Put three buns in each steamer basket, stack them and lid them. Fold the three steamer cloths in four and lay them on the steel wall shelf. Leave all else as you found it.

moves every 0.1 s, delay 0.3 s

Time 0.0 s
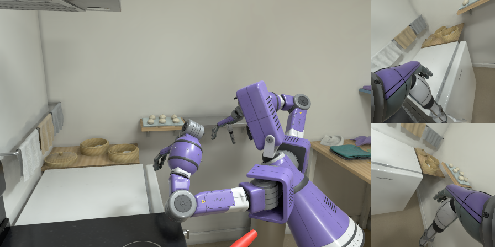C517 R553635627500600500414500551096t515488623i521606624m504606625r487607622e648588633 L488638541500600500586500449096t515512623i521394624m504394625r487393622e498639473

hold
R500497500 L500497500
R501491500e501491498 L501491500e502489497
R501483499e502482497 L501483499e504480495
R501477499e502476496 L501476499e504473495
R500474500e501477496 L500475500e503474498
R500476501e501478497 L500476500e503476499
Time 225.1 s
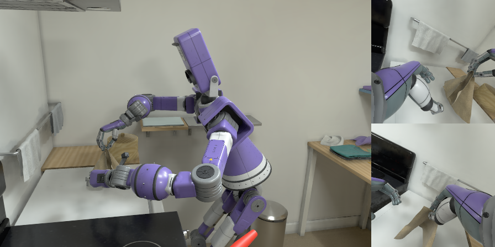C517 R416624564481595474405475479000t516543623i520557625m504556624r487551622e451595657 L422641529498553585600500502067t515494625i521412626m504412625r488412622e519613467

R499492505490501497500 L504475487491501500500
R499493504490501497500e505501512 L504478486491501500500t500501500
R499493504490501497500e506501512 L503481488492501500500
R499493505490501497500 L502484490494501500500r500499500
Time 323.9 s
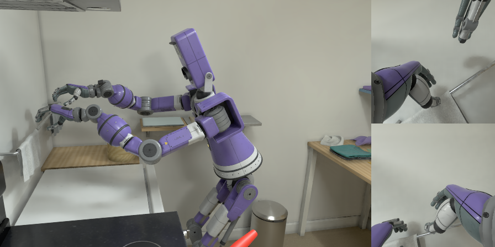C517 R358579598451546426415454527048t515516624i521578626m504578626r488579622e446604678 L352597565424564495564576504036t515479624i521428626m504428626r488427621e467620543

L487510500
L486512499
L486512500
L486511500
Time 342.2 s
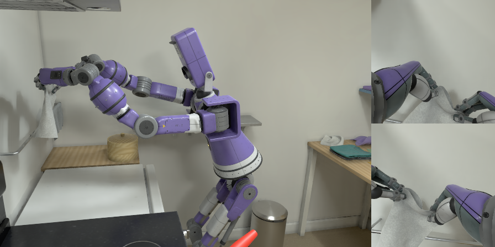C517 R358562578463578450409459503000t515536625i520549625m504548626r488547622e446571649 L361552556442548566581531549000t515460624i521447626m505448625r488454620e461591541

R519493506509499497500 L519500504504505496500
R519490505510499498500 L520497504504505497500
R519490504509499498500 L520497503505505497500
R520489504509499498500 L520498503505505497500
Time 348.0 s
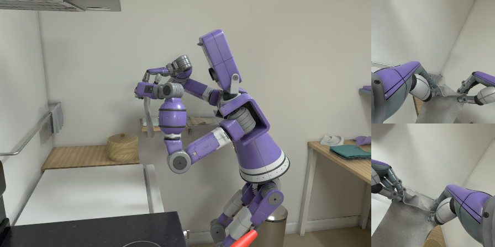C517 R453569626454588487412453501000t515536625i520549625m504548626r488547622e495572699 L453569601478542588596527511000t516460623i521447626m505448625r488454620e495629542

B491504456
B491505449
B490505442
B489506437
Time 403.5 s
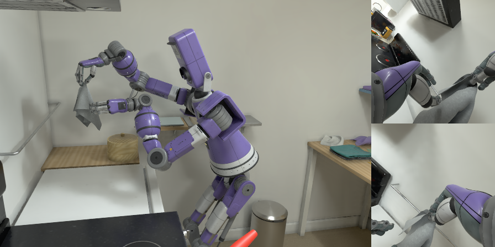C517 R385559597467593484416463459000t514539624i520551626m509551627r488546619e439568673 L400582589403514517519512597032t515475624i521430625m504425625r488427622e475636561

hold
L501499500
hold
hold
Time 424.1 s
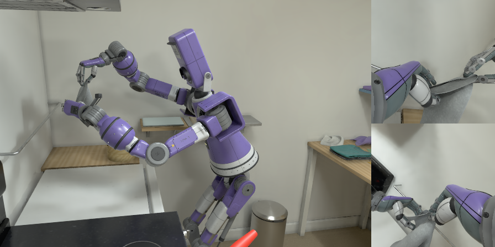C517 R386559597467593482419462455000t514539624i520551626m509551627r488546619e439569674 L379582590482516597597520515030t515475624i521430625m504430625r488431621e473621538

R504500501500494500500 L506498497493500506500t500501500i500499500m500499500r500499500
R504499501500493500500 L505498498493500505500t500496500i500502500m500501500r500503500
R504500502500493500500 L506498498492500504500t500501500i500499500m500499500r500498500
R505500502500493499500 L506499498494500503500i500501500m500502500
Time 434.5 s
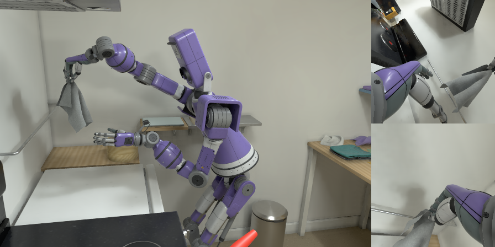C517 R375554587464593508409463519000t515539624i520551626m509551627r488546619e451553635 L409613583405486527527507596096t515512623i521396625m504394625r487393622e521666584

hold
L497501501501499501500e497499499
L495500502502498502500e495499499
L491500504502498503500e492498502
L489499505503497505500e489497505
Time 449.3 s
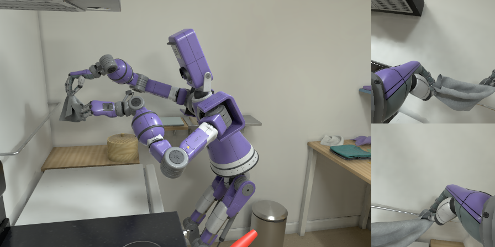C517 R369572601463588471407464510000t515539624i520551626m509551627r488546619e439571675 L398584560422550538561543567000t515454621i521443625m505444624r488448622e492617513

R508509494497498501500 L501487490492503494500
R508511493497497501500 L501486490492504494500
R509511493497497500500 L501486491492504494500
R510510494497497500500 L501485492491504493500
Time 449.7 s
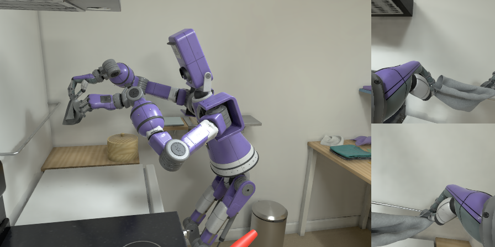C517 R373576599464587466407464508000t515539624i520551626m509551627r488546619e438575678 L399579555430562536568544558000t515453621i521443625m505444624r488448622e491608510

R510509494496498500500 L501485494491503493500
R510509494496498500500 L501485496492503494500
R510509494497497500500 L500486496492503494500
R511508495497497501500 L500485496491504494500
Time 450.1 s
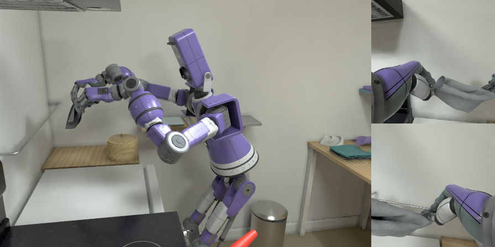C517 R377581596465585460407464506000t515539624i520551626m509551627r488546619e438579681 L400574551438572531576543549000t515453621i521443625m505444624r488448622e490600509

R512508495497497501500 L500485498491504493500
R513507495497498500500e502504506 L500485500492503493500
R512506494496498500500e501503505 L499485500492503494500
R513506493496497500500 L499484501492503494500e493477509
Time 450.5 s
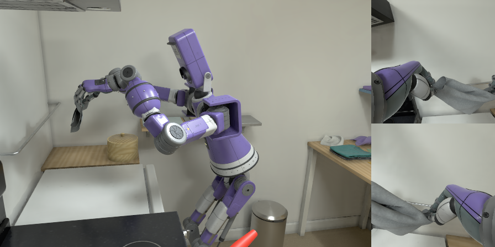C517 R381584594466582455407464505000t515539624i520551626m509551627r488546619e438583683 L401568549447581525582541541000t515454621i521443625m505444624r488448622e487592511

R511507494497497500500 L499489501492503494500
R509501496 L500485501494503496500
R507504498499499500500 L500492500495502497500
R505503498499499500500 L500494500497501498500
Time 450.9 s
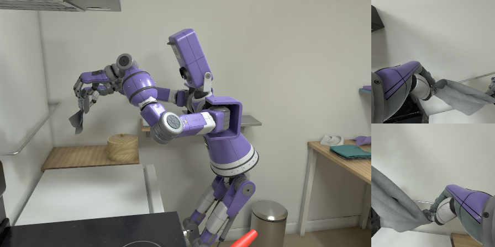C517 R387587591467580449407464503000t515539624i520551626m509551627r488546619e439585685 L401562549458589517588536531000t515454622i521443625m505444624r488448622e483580515

hold
hold
hold
hold
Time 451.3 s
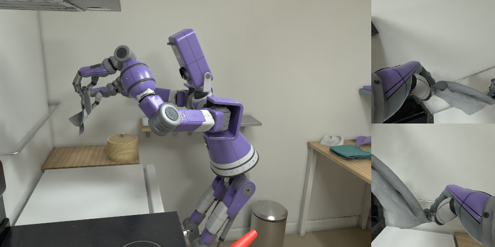C517 R390588590468579447407463502000t515539624i520551626m509551627r488546619e439586686 L401559549462592512590534527000t515454622i521443625m505444624r488448622e482577517

hold
hold
hold
hold
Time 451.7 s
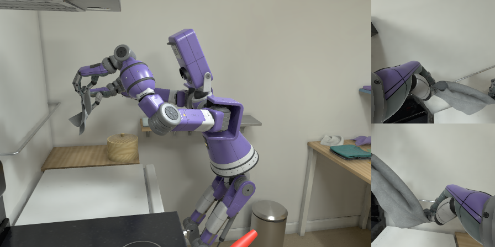C517 R390588590468578447407463502000t515539624i520551626m509551627r488546619e439586686 L401559549462592512590534527000t515454622i521443625m505444624r488448622e482577517

hold
Rt504530486i499482492m496489494r500501501
Rt502515493i500497498m496498496r499510502
Rt501493499i501512500m497513499r499520502
Rt501483500i500518500m500518500r499524502
Rt500479501i500519499m500515499r501516500
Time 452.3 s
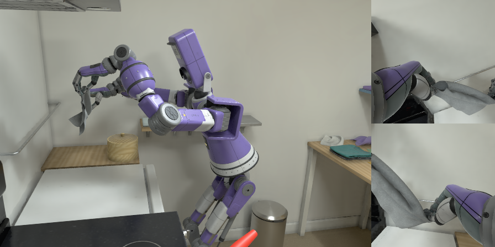C517 R390588590468579447407464502000t514539624i520551626m507551627r488546620e439586686 L401559549462592512590534527000t515454622i521443625m505444624r488448622e482577517

Rt500486501m500511500r501508500
Rt500495501i500505500
hold
Rt500501500i500499500
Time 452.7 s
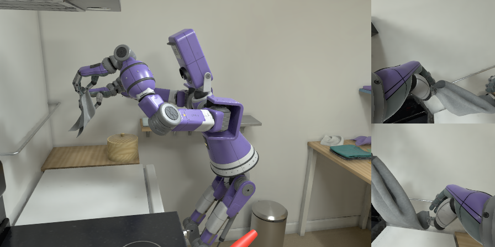C517 R390588590468579447407464502030t515523624i521570625m504567625r487571622e439586686 L401559549462592512590534527000t515454622i521443625m505444624r488448622e482577517

hold
hold
hold
hold
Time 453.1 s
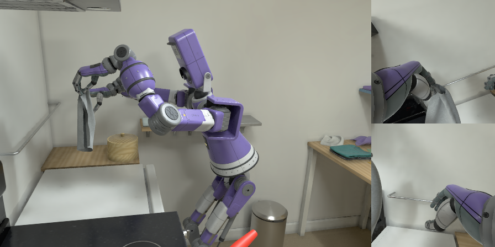C517 R390588590468579447407464502036t515521625i521572625m504572625r488572622e439586686 L401559549462592512590534527000t515454622i521443625m505444624r488448622e482577517

hold
hold
R501498501t500499500i500501500m500501500r500501500
R501497503t500498500i500502500m500502500r500502500
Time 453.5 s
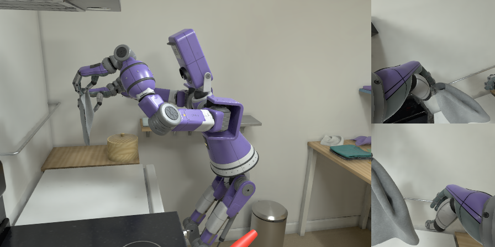C517 R390588590468579447407464502035t515522624i521572625m504572625r488572622e439586686 L401559549462592512590534527000t515454622i521443625m505444624r488448622e482577517

R502495505
R502494507t500497500i500503500m500503500r500503500
R503492509m500502500
R504491511t500497500i500503500m500503500r500503500
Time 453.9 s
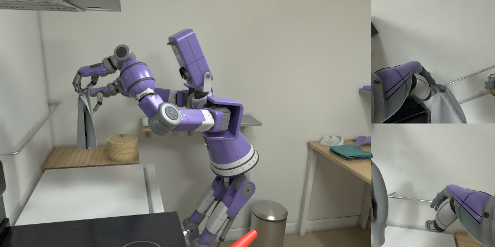C517 R390588591468579447407464502037t515521624i521572625m504573625r488573622e439586686 L401559549462592512590534527000t515454622i521443625m505444624r488448622e482577517

R505492512499500500500
R506494511498500500500t500498500i500502500m500502500r500502500
R506496510495500499500
R506498509492500498500t500498500i500501500m500501500r500502500
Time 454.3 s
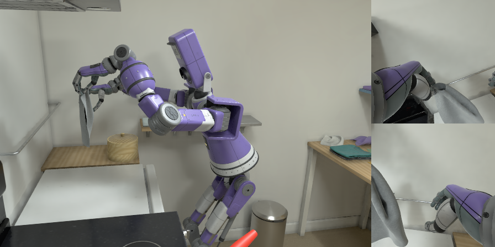C517 R391585594468578447407463502042t515518624i521576625m504576625r488576622e440585689 L401559549462592512590534527000t515454622i521443625m505444624r488448622e482577517

R507499509490500498500t500499500r500501500
R508499509489500498500t500499500i500501500m500501500r500501500
R509500509489500498500t500499500
R509500509490500498500i500501500m500501500r500501500
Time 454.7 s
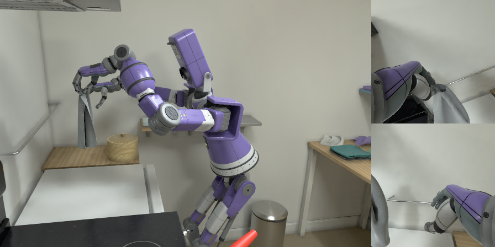C517 R394583599469574440406465505047t515516624i521577625m504578625r488578622e442587696 L401559549462592512590534527000t515454622i521443625m505444624r488448622e482577517

R508500507491500499500
R506500505493500499500e507503512
R504501504495500499500
R503500503496499499500
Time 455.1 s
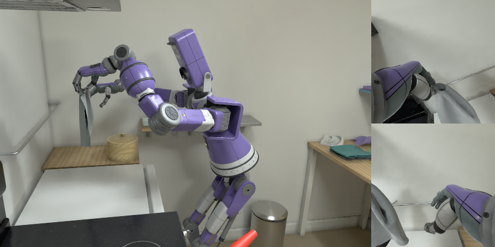C517 R397582602471567431405469510048t515515624i521578625m504579625r488579622e445590701 L401559549462592512590534527000t515454622i521443625m505444624r488448622e482577517

R502500502
hold
R500500500
hold
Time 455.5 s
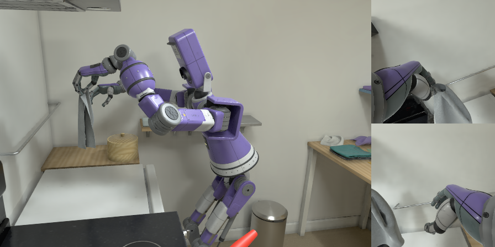C517 R399582604472561426405471512049t515515624i521578625m504579625r488579622e447592705 L401559549462592512590534527000t515454622i521443625m505444624r488448622e482577517

hold
hold
hold
hold
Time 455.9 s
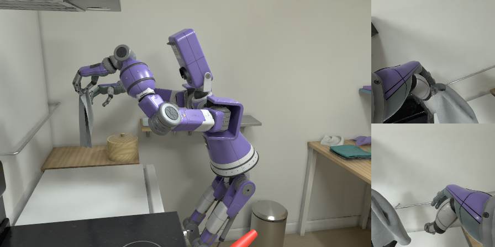C517 R399582604473561425405472512049t515515624i521578625m504579625r488579622e447592705 L401559549462592512590534527000t515454622i521443625m505444624r488448622e482577517

hold
hold
hold
hold
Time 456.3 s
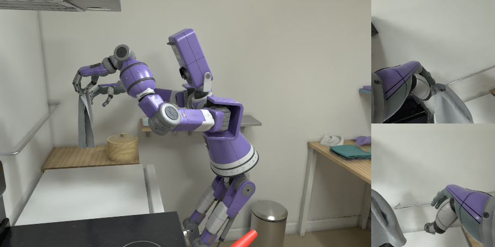C517 R399582604473561425405472512049t515515624i521578625m504579625r488579622e447592705 L401559549462592512590534527000t515454622i521443625m505444624r488448622e482577517

hold
hold
hold
hold
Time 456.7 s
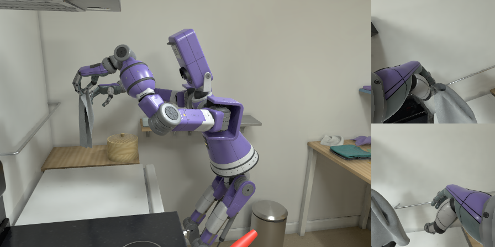C517 R399582604473561425405472512049t515515624i521578625m504579625r488579622e447592705 L401559549462592512590534527000t515454622i521443625m505444624r488448622e482577517

hold
hold
hold
hold
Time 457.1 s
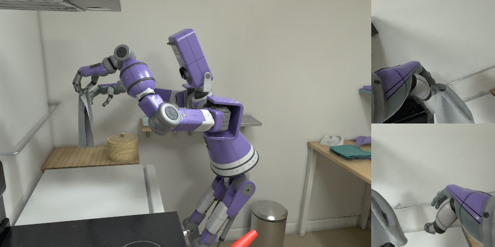C517 R399582604473561425405472512049t515515624i521578625m504579625r488579622e447592705 L401559549462592512590534527000t515454622i521443625m505444624r488448622e482577517

hold
hold
hold
hold
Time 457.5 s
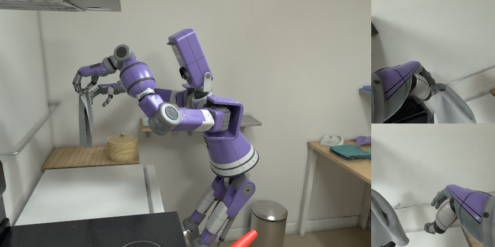C517 R399582604473561425405472512049t515515624i521578625m504579625r488579622e447592705 L401559549462592512590534527000t515454622i521443625m505444624r488448622e482577517

hold
hold
hold
hold
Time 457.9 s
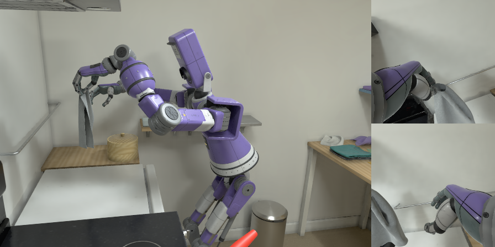C517 R399582604473561425405472512049t515515624i521578625m504579625r488579622e447592705 L401559549462592512590534527000t515454622i521443625m505444624r488448622e482577517

hold
hold
hold
hold
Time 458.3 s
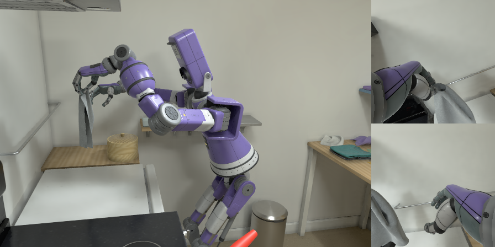C517 R399582604473561425405472512049t515515624i521578625m504579625r488579622e447592705 L401559549462592512590534527000t515454622i521443625m505444624r488448622e482577517

hold
hold
hold
hold
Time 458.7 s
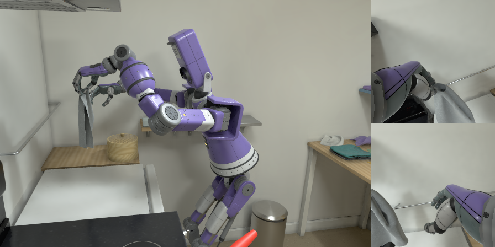C517 R399582604473561425405472512049t515515624i521578625m504579625r488579622e447592705 L401559549462592512590534527000t515454622i521443625m505444624r488448622e482577517

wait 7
Rt508503501i500507500m500502500
Rt534520497i501520499m500515502r499507501
Rt551543483i504548486m500540499r498527499
Rt545562466i505553475m500559487r496548489
Rt513567455i504539476m501555476r496549481
Rt487551464r497533481
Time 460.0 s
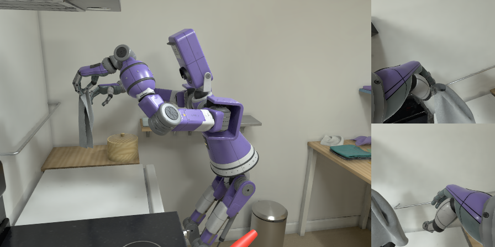C517 R399582604473561425405472512050t527519625i521587625m504583626r487581622e447592705 L401559549462592512590534527000t515454622i521443625m505444624r488448622e482577517

Rt488525481i501507493
Rt491508496i501501499m500500499
Rt496496507i502491509m500465520r501486510
Rt491488514i503483515m500411512r504437518
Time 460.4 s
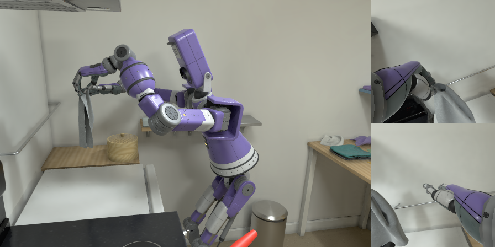C517 R399582604473561425405472512035t567594581i526640600m504648607r483636606e447592705 L401559549462592512590534527000t515454622i521443625m505444624r488448622e482577517

Rt483482516i502472520m501396468r507403486
Rt476483512m501430440r506419446
Rt479491506i500488507r504462441
Rt487495501i500496502
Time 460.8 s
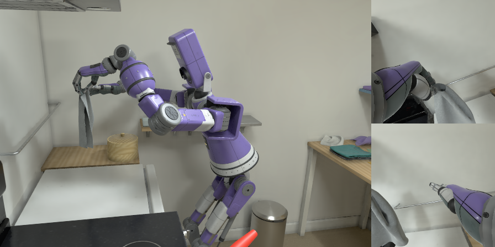C517 R399582604473561425405472512010t557596583i528633607m505610625r484618616e447592705 L401559549462592512590534527000t515454622i521443625m505444624r488448622e482577517

Rt492493496i500497501m500500494
Rt500491498m500500498r500500497
Rt500495500
Rt500498500
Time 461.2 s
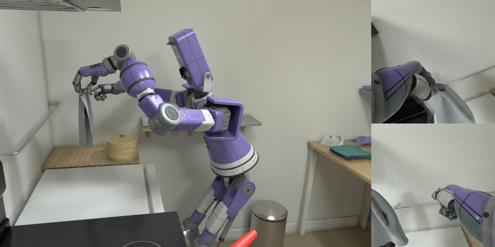C517 R399582604473561425405472512000t533587597i529613621m506540566r490537561e447592705 L401559549462592512590534527000t515454622i521443625m505444624r488448622e482577517

hold
R500499500
R501498500501498500500 L500501500
R501497499503496501500 L500502500
R501496498504495501500 L500503501
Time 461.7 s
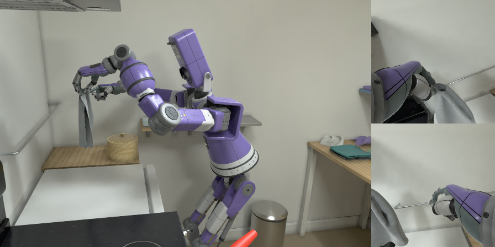C517 R399582604473561425405472512000t533578594i529610621m506540564r490537558e447592705 L401559549462592512590534527000t515454622i521443625m505444624r488448622e482577517

R502495498506493501500 L501504501
R504494498507491502500 L502504502
R503492498507491502500 L503504502
R503492497507491502500 L503504502
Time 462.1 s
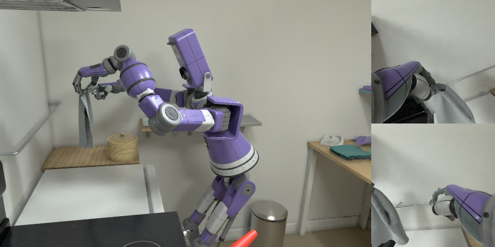C517 R400581603475563426405470507000t533578594i529610621m506540564r490537558e447591705 L401559549462592512590534527000t515454622i521443625m505444624r488448622e482577517

R503493496507490502500 L502505502
R503494496507490502500 L502505502
R503494497507490502500 L502505502
R503493497507491502500 L502505502
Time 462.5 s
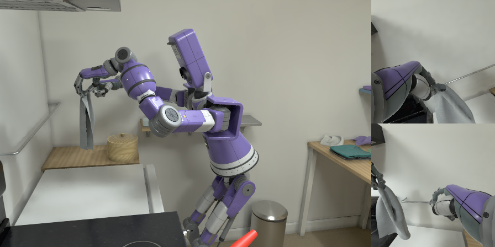C517 R401578603483569430406468492000t533578594i529610621m506540564r490537558e447588705 L402561550462592512590534527000t515454622i521443625m505444624r488448622e483579516

R503493497508491502500 L502505502
R503493497508491501500 L502505502
R503493497507491501500 L502505502
R504492497507490502500 L501505502
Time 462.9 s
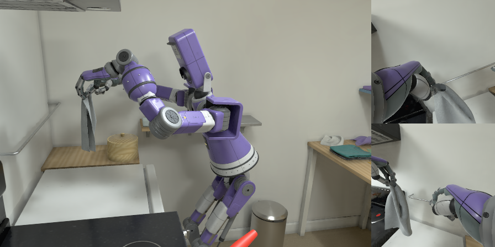C517 R403576601490576436409466475000t533578594i529610621m506540564r490537558e446585703 L403563551462592512590534527000t515454622i521443625m505444624r488448622e483580515

R504492497507490502500 L502504501500500499500
R503493496507491502500 L502504501
R503494496507491502500 L503505502
R503494496507491502500 L502505502
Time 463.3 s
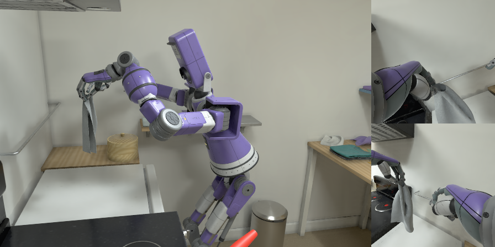C517 R404573600496582443414468460000t533578594i529610621m506540564r490537558e445581700 L403565552462592512590534527000t515454622i521443625m505444624r488448622e484582515

R503494497508491501500 L502504502
R504493497508491502500e498488491 L502504502
R503494497507490502500 L503504502
R503494497507490502500 L503505503
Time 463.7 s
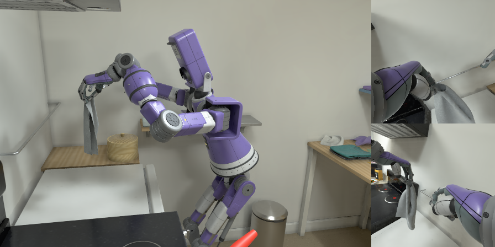C517 R406571599500587452422470445000t533578594i529610621m506540564r490537558e443578696 L404567552463592512591533527000t515454622i521443625m505444624r488448622e484583514

R503495496507491501500 L502505502
R503494495507491502500 L502505502
R502495495507491502500 L503504502
R502496494507491502500 L503504502
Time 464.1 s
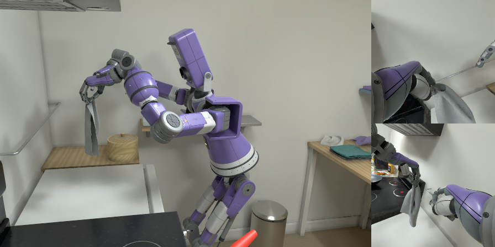C517 R407568598504592461431474432000t533578594i529610621m506540564r490537558e442574692 L405569553463592512591533527000t515454622i521443625m505444624r488448622e484584514

R502496494508491502500 L502504502
R502497494508491502500 L502505502
R501497492507491502500 L502505502
R501496487506490503500
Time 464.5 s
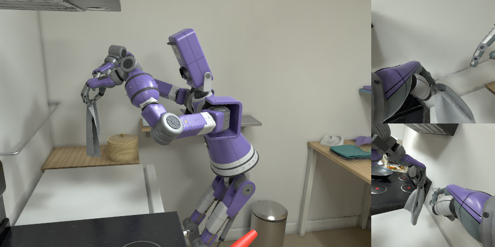C517 R409566597505596471442480421000t533578594i529610621m506540564r490537558e441571685 L406571554463592512591533527000t515454622i521443625m505444624r488448622e485585513

R500497482506491504500
R498499479505492504500 L500500500
R497501479505493503500
R496503481504493503500
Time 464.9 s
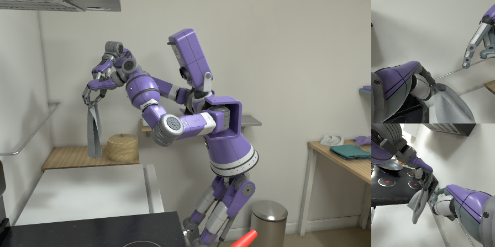C517 R409565594505598482454486413000t533578594i529610621m506540564r490537558e440567678 L407572555463592512591533527000t515454622i521443625m505444624r488448622e485586513

R497503484503494503500
R498502486502495503500
R498502488502496502500
R498502490502497502500
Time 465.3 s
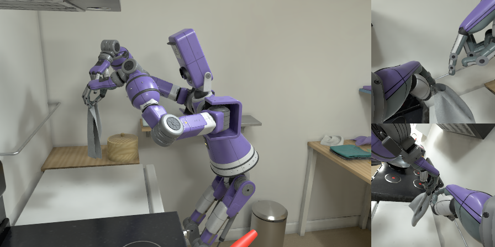C517 R409565586502599489464490407000t533578594i529610621m506540564r490537558e440564667 L407573555463592512591533527000t515454622i521443625m505444624r488448622e485586513

R499501492
R500500494501498501500
hold
hold
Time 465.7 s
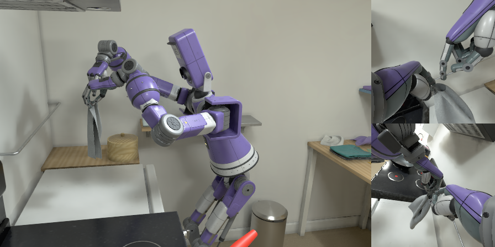C517 R408566581499600492470492405000t533578594i529610621m506540564r490537558e440563661 L407572555463592512591533527000t515454622i521443625m505444624r488448622e485586513

hold
hold
R500501500
hold
hold
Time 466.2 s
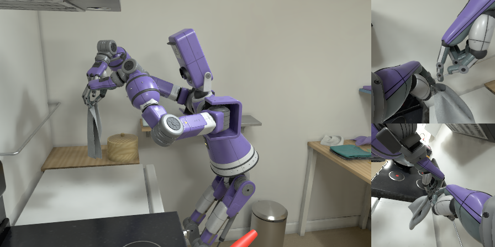C517 R408566579498600493472493404000t533578594i529610621m506540564r490537558e441563659 L407572555463592512591533527000t515454622i521443625m505444624r488448622e485586513

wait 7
R500502499
R501504497
R501505496
R500505497
R500505498
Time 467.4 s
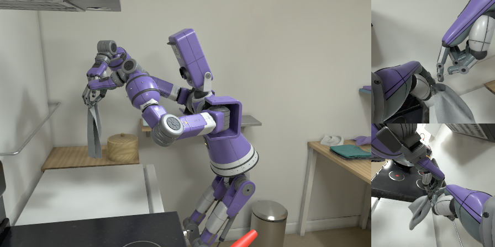C517 R408567579498600493472493404000t533578594i529610621m506540564r490537558e441563659 L407572555463592512591533527000t515454622i521443625m505444624r488448622e485586513

R500505498
R500505499e500500503
R500506499
R500505500
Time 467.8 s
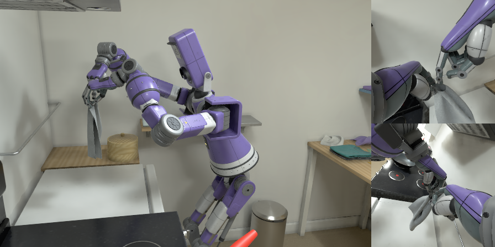C517 R408569578498600493472493404000t533578594i529610621m506540564r490537558e440564659 L407572555463592512591533527000t515454622i521443625m505444624r488448622e485586513

R499506500 L500501500
R498505500
R498505500
R498505501
